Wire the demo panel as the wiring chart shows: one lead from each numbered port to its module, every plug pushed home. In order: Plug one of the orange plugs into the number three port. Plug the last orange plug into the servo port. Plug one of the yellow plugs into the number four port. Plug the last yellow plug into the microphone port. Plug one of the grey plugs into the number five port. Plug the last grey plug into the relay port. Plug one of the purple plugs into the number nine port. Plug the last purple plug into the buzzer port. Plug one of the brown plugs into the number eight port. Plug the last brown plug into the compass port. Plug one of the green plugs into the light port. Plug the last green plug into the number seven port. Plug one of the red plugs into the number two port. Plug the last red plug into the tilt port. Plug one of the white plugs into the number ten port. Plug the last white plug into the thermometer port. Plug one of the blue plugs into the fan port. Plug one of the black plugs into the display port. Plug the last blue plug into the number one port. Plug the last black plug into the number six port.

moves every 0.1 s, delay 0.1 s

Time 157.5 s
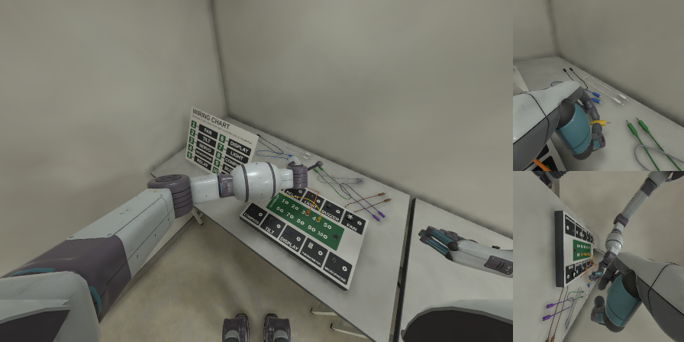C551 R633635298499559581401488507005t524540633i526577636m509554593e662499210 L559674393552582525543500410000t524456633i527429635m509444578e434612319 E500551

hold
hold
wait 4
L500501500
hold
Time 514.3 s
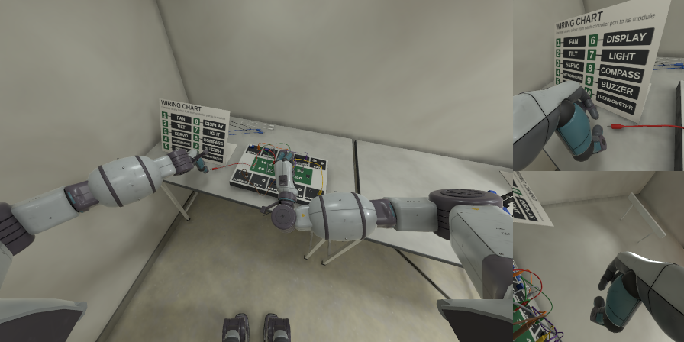C551 R532631371543533584473416547006t524539633i526577635m509554593e625599296 L432670397529594518552500415006t524460633i526423635m508445593e353591282 E500551

hold
hold
L508509508500499500500t500504500i499496500
L516519516t500505500i499495500
L521525519
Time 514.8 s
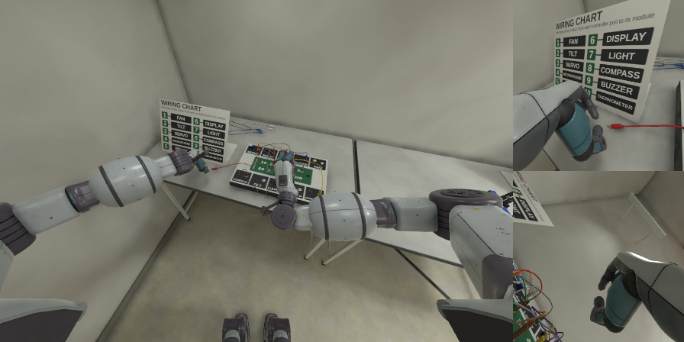C551 R532631371543533584473416547006t524539633i526577635m509554593e625599297 L433671398529594519553500415007t524461633i526422635m508445594e354592283 E500551

L517524517
L511522510
L505520504501499500500e510510505
L501516501e506506502
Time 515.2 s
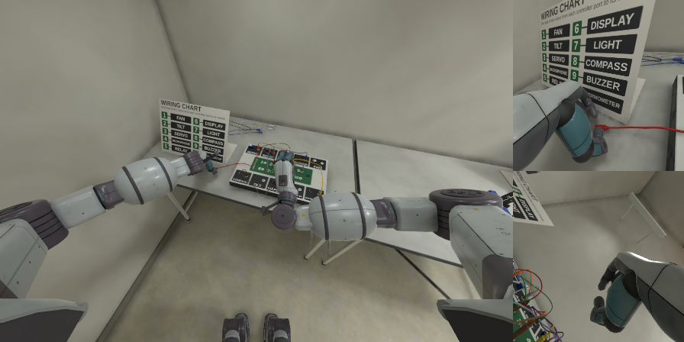C551 R531631371543533584473416547006t524539633i526577635m509554593e625599296 L440681404529594518553500415013t524465633i526418635m508445594e363600288 E500551

L500513501
L500507501
hold
L500506499t500501502
